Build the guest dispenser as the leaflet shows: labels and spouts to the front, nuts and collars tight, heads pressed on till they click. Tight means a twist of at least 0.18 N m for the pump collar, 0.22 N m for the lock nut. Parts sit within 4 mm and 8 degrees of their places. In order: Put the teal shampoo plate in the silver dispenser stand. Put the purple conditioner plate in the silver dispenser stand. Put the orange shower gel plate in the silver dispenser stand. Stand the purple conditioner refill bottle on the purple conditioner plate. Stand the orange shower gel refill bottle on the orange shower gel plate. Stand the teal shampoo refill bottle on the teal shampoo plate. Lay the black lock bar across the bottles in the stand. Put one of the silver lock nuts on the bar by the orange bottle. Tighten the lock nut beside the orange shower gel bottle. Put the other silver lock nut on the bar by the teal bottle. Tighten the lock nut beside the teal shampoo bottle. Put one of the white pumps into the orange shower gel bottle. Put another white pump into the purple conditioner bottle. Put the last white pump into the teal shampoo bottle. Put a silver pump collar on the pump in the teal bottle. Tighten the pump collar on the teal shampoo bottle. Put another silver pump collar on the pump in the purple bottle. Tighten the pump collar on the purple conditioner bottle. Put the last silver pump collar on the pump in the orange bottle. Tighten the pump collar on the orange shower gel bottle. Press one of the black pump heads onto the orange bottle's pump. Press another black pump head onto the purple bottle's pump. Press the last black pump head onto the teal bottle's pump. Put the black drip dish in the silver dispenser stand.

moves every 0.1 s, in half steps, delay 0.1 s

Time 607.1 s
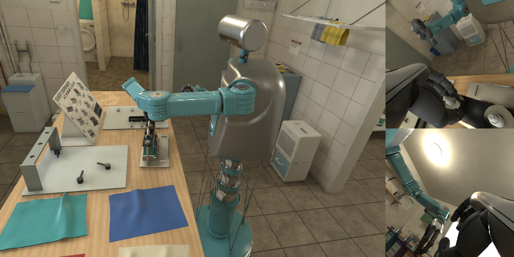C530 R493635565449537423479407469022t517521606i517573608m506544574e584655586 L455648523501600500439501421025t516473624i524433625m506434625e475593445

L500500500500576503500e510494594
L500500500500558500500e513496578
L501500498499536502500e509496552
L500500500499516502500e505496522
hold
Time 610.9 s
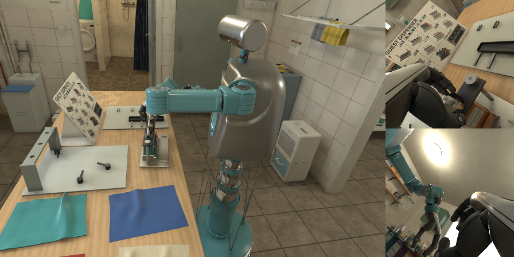C530 R493635565449537423479407469022t517521606i517572608m506544574e584655586 L455649524501600501597500477042t515482624i524425626m506424625e474588445

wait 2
Lt500496500i500503500m500503500
Lt500494500i500506500m500505500
hold
Lt500495500i500506500m500505500
Lt500496500i500506500m501505500
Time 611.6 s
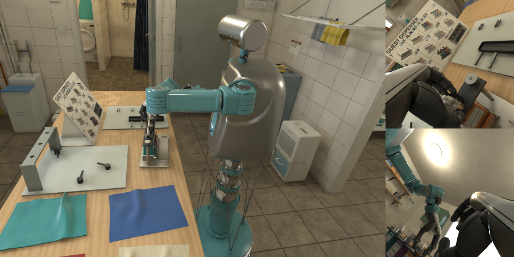C530 R493635565449537423479407469022t517521606i517573608m506544574e584655586 L455649524501600500597499477033t516477624i524430626m506428625e474588445

Lt499496500i500503500m501505500
Lt499501500i499500500m500505500
Lt500492498i499505499m500503499
Lt501483495i498509497m499506497
Lt501482495
Lt501483496i499510498m500507498
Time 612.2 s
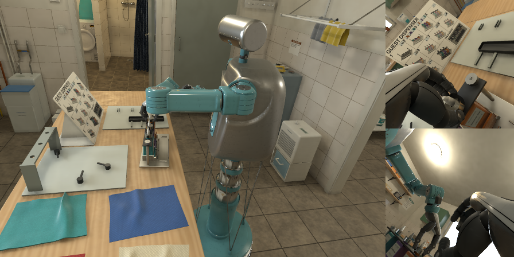C530 R493635565449537423479407469022t517521606i517572608m506544574e584655586 L455649524501600500597499477027t515475624i524433626m506433625e474588445

Li499510498m500507498
L500500500500508500500
L501500498500526500500t502483495m500508497
L501500498500548500500t502482495
L501500498500568500500i498511497e505488450
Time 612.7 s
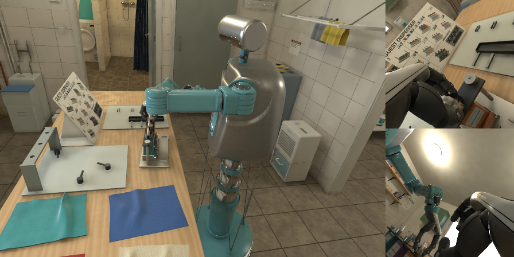C530 R493635565449537423479407469022t517521606i517573608m506544574e584655586 L455649524500600500595500469026t515474624i524433626m506433625e475588443

L503500500500582500500t501481495m499509497e508482450
L503502500500586500500t501478493i498512496m499510496e508482457
L501502498501582498500i498513496
L500502497501578498500e502478486
L500500497501574498500
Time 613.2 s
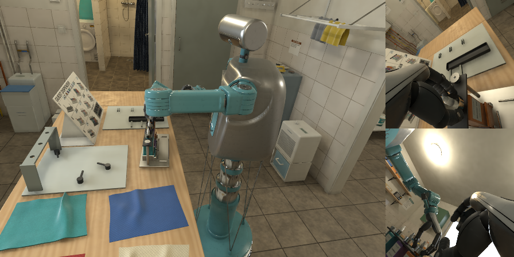C530 R494635565449537423479407469022t517521606i517573608m506544574e584655586 L455649524500600499553499415025t515474624i524434625m506433625e476584432

L497500497500570500500
L498500499500570500500
L500500500500564500500
L502500501500554500500
L500500500500534500500
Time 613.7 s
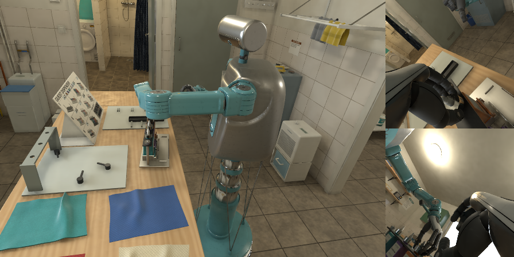C530 R493635565449537423479407469022t517521606i517573608m506544574e584655587 L455649523500600500493500400025t515474624i524434625m506433625e476588434

L501500498500516500500
hold
L500498500500500500500
hold
L500500500500502500500
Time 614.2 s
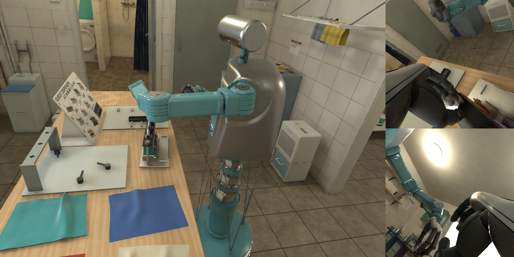C530 R493635565449537423479407469022t517521606i517573608m506544574e584655587 L455649523501600500478500403025t516474624i524434626m506433625e476591436

L500500500500506500500
L502500501500512500500
L500500500500518500500
L501500498500522500500e500500516
L500500500500524500500
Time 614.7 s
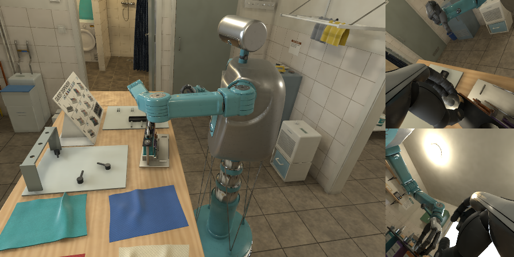C530 R493635565449537423479407469022t517521606i517572608m506544574e584655587 L455649523501600500470500405025t516474624i524434626m506433625e475592438

L502500501500522500500
L502500501500518500500t499478493
L502500501500514500500
hold
Lt497478493
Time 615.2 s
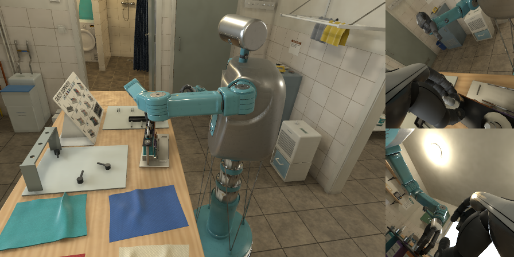C530 R493635565449537423479407469022t517521606i517573608m506544574e584655586 L455649524501600500454500411025t518474624i523433626m505434625e475593442

hold
hold
L500500500500506500500
L500500500500510500500
L501500498500514500500t496478493i499513496m501508497
L501500498500518500500
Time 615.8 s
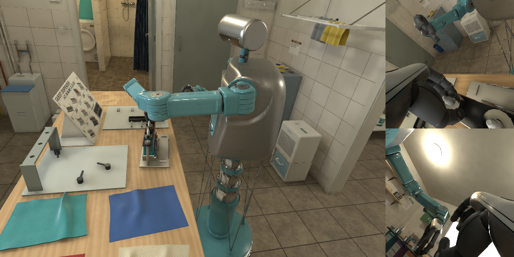C530 R493635565449537423479407469022t517521606i517573608m506544574e584655586 L455649524501600500450500413025t517474624i523433626m505434625e475593443

L501500498500516500500
L501500498500512500500
L501500498
hold
hold
